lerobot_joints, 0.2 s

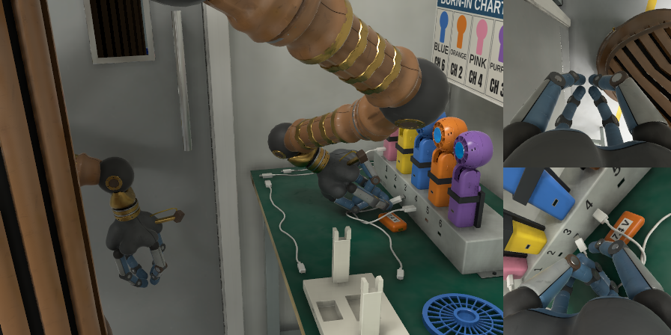R joints 6 62 -114 83 18 -101 -51, 700 -7 828, 68 -47 -57, -47 31 -82, 0, tips 0 33 114, 17 0 179, 1 -10 139, -17 0 179. L joints -35 -54 11 127 5 -66 136, 204 280 670, 16 0 -99, 34 -94 6, 16, tips 0 18 179, 18 0 178, 0 -18 179, -17 0 178. Torso joints 423. Base. Camera -193 -754 1386, 52 76 -38, 81 -58 -4
{"right_j1.pos": 6.1, "right_j2.pos": 61.8, "right_j3.pos": -113.7, "right_j4.pos": 83.3, "right_j5.pos": 18.0, "right_j6.pos": -100.9, "right_j7.pos": -51.1, "right_grip.pos": 0, "right_thumb_x.pos": 0.0, "right_thumb_y.pos": 33.3, "right_thumb_z.pos": 114.4, "right_index_x.pos": 16.9, "right_index_y.pos": 0.3, "right_index_z.pos": 179.0, "right_middle_x.pos": 1.3, "right_middle_y.pos": -9.5, "right_middle_z.pos": 139.4, "right_ring_x.pos": -17.2, "right_ring_y.pos": 0.0, "right_ring_z.pos": 179.1, "left_j1.pos": -34.5, "left_j2.pos": -53.6, "left_j3.pos": 11.3, "left_j4.pos": 126.9, "left_j5.pos": 5.3, "left_j6.pos": -65.8, "left_j7.pos": 136.5, "left_grip.pos": 8, "left_thumb_x.pos": 0.0, "left_thumb_y.pos": 17.5, "left_thumb_z.pos": 178.5, "left_index_x.pos": 17.5, "left_index_y.pos": 0.0, "left_index_z.pos": 178.5, "left_middle_x.pos": 0.0, "left_middle_y.pos": -17.9, "left_middle_z.pos": 178.9, "left_ring_x.pos": -17.4, "left_ring_y.pos": 0.0, "left_ring_z.pos": 178.3, "t1.pos": 422.6, "forward.pos": 0.0, "left.pos": 0.0, "turn_left.pos": 0.0}

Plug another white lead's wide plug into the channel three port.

{"right_j1.pos": 4.4, "right_j2.pos": 60.9, "right_j3.pos": -112.9, "right_j4.pos": 80.3, "right_j5.pos": 17.9, "right_j6.pos": -101.4, "right_j7.pos": -50.0, "right_grip.pos": 0, "right_thumb_x.pos": 0.0, "right_thumb_y.pos": 34.4, "right_thumb_z.pos": 121.4, "right_index_x.pos": 17.0, "right_index_y.pos": 0.2, "right_index_z.pos": 179.0, "right_middle_x.pos": -1.4, "right_middle_y.pos": -14.9, "right_middle_z.pos": 129.6, "right_ring_x.pos": -16.6, "right_ring_y.pos": 0.0, "right_ring_z.pos": 178.8, "left_j1.pos": -34.6, "left_j2.pos": -53.6, "left_j3.pos": 11.4, "left_j4.pos": 127.0, "left_j5.pos": 5.4, "left_j6.pos": -66.0, "left_j7.pos": 136.4, "left_grip.pos": 8, "left_thumb_x.pos": 0.0, "left_thumb_y.pos": 17.4, "left_thumb_z.pos": 178.5, "left_index_x.pos": 17.8, "left_index_y.pos": 0.0, "left_index_z.pos": 178.6, "left_middle_x.pos": 0.0, "left_middle_y.pos": -17.8, "left_middle_z.pos": 178.6, "left_ring_x.pos": -17.7, "left_ring_y.pos": 0.0, "left_ring_z.pos": 178.4, "t1.pos": 421.9, "forward.pos": 0.0, "left.pos": 0.0, "turn_left.pos": 0.0}
